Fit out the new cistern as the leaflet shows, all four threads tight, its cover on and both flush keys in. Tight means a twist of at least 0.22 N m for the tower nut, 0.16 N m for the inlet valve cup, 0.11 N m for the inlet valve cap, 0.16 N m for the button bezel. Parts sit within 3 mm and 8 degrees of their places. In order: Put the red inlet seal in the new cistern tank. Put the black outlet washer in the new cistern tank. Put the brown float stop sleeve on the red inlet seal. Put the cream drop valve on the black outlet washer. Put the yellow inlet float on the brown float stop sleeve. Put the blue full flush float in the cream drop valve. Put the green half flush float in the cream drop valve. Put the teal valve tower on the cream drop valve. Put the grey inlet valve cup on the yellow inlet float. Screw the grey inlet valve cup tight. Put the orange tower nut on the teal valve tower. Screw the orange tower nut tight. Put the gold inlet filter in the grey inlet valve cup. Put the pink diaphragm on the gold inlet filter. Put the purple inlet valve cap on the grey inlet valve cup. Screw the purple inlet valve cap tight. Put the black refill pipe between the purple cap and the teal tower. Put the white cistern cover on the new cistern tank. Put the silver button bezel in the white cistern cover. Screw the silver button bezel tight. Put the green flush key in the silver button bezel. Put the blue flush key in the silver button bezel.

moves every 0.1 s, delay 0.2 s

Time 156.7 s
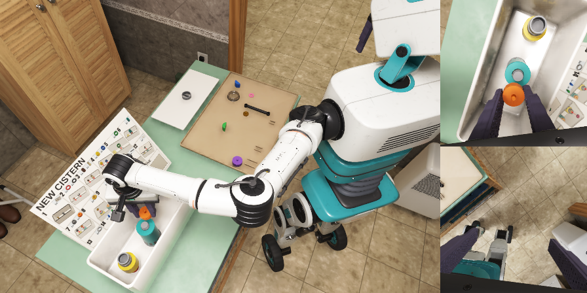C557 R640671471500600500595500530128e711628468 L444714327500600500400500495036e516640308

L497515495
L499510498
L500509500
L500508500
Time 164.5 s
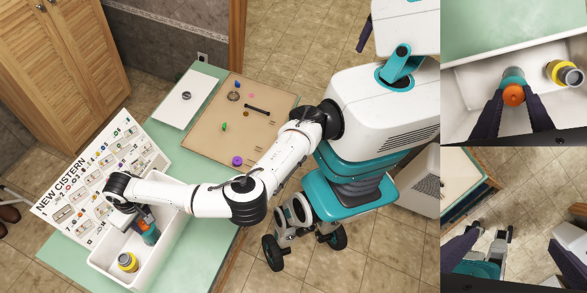C557 R640671471500600500595500530128e711627468 L442724324500600500447500415037e514640310

L500500500500504500490
L500500500500523500500
L500500500500543500500e500507498
L500500500500551500500
L500500500500553500500
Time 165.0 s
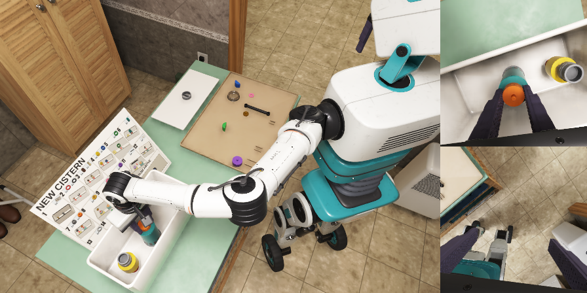C557 R640671471500600500595500530128e711628468 L442724324500600500428500431036e514641309

L500500500500553500500e500507498
L500500500500553500500
L499500500500553500500e500509498
L499500500500553500500
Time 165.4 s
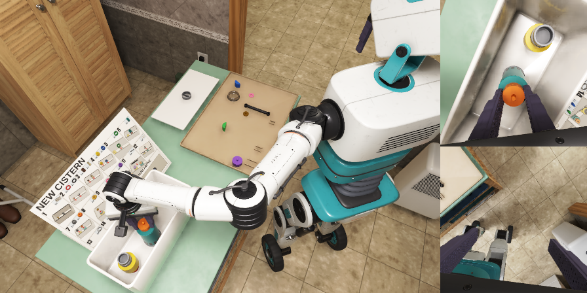C557 R640671471500600500595500530128e711628468 L442724324500600500400500505036e515644308

L499500500500553500500
L499500500500553500500e501505499
L499500500500553500500
L499500500500553500500
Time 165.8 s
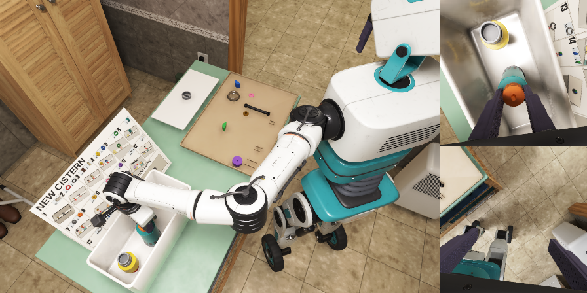C557 R640671471500600500595500530128e711628468 L442724324500600500435500576036e515647307

L499500500500553500500e500507499
L499500500500553500500
L499500500500553500500
L499500501500553500500
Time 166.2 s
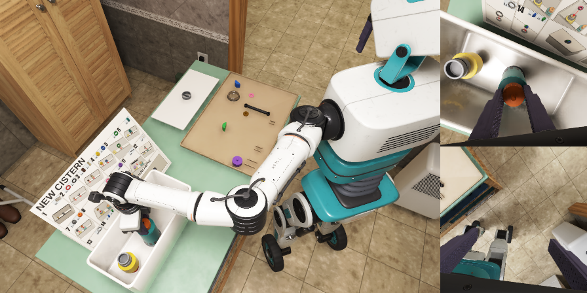C557 R640671471500600500595500530128e711628468 L442724324500600500512500599036e515649307

L499500501500553500500e499505500
L499500501500553500500
L499500501501553500500
L499500501501553500500e499505500
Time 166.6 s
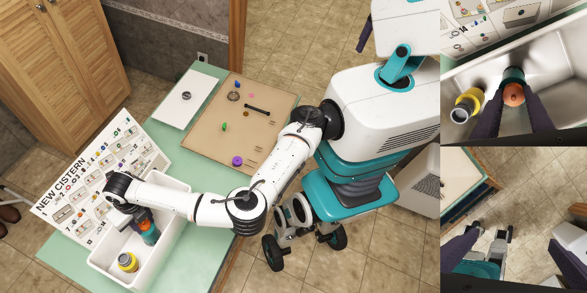C557 R640671471500600500595500530128e711628468 L442724324500600500580500560036e515650307

L499500501500553500500
L499500501500553500500
L499500501500553500500e500502500
L500500501500553500500
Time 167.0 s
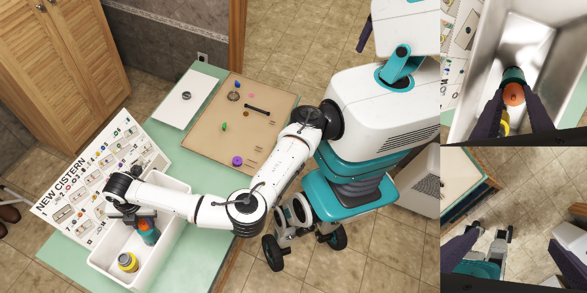C557 R640671471500600500595500530128e711628468 L442724324500600500598500482036e515651307

L500500501500553500500e499503500
L500500501500553500500
L500500501500553500500e499504500
L500500501500550500500
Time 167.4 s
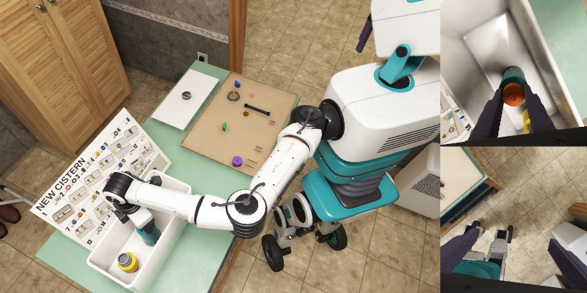C557 R640671471500600500595500530128e711628468 L442724324500600500554500416036e515653307

L500500501500531500500
hold
hold
hold
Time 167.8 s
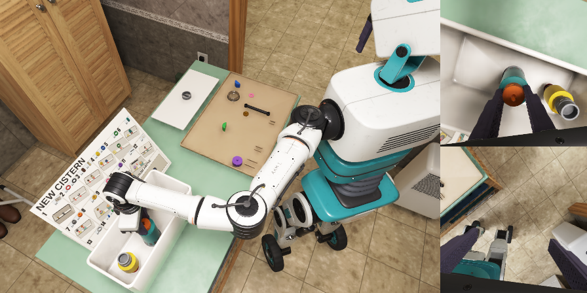C557 R640671471500600500595500530128e711628468 L442724324500600500499500400036e515653307

L500500501500500500514
L500500501500500500512
hold
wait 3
L500500499500488500500
